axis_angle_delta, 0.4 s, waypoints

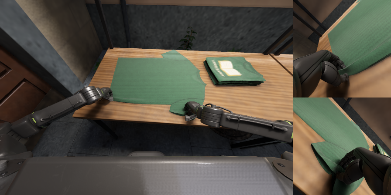R 374 -240 833, 2 0 -100, 100 0 2, 17, tips 13 28 103, 17 56 105, 3 59 104, -10 60 102, -23 61 92. L 477 236 832, 3 0 -100, -100 0 -3, 14, tips 13 -28 103, 18 -53 104, 3 -57 104, -10 -58 102, -23 -60 92. Base. Head 0 56. Camera 122 0 1363, 56 0 -83, 0 -100 0

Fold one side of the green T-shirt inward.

right position: 0.4 0.0 -0.4; rotation: -0.25 -0.97 0.06 0.2; gripper: 2.4; thumb: 0.0 -0.2 0.1; index: 0.0 0.2 0.0; middle: 0.0 0.1 0.1; ring: 0.0 -0.5 0.0; little: 0.0 -0.5 0.0
left position: 0.4 0.0 -0.2; rotation: 0.17 -0.99 -0.01 0.5; gripper: 1.8; thumb: 0.0 0.0 0.1; index: 0.0 -0.1 0.1; middle: 0.0 -0.1 0.1; ring: 0.0 0.7 0.0; little: 0.0 0.6 0.0
base: 0.0 0.0 0.0
